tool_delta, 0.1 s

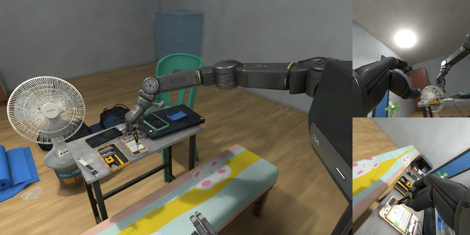R -168 500 738, -3 100 2, -76 -1 -65, 6, tips 13 30 104, 20 48 105, 5 49 105, -8 36 46, -19 35 42. L 58 492 327, -43 19 88, 43 90 2, 41, tips 12 -13 105, 20 -66 106, 5 -66 105, -8 -34 55, -18 -33 50. Camera 602, 0 50 87, 100 0 0

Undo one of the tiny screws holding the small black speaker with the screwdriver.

R502501496498501486494t502518493i498490496m500491496r500499501l500500500 L500500500t500500500r500500500l500500499
